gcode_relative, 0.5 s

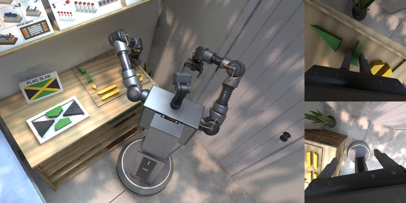R 456 -26 274, 0 0 -100, 0 -100 0, 110. L 487 428 36, 0 0 -100, -29 -96 0, 24. Base. Camera -751 62 1574, 54 5 -84, 35 -92 17

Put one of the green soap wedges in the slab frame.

T2 G91 G1 X-1.8 Y3.4 Z40.8 A-0.1 B0.1 C0.5 S20.5
